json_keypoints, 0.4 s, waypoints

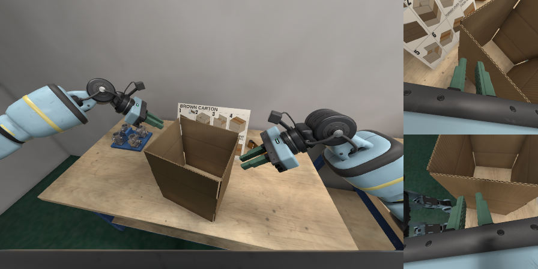R 365 -129 1108, 4 73 -68, 100 -7 -1, 18. L 547 167 1112, 18 -68 -71, -97 -24 -1, 17. Base. Head 0 41. Camera 116 0 1436, 75 0 -66, 0 -100 0
{"right": {"points": [359.5, -217.1, 1189.9, 345.7, -128.2, 1108.2, 383.8, -130.7, 1108.0]}, "left": {"points": [525.3, 248.7, 1198.1, 528.7, 163.0, 1112.2, 564.7, 172.0, 1112.6]}, "base": [0.0, 0.0, 0.000], "head": [0.002, 0.723]}

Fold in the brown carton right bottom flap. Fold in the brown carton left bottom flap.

{"right": {"points": [367.6, -194.8, 1177.0, 364.4, -107.1, 1094.5, 384.5, -108.7, 1094.4]}, "left": {"points": [510.7, 231.3, 1185.6, 519.4, 149.6, 1097.5, 539.1, 154.0, 1097.7]}, "base": [0.0, -0.1, 0.000]}
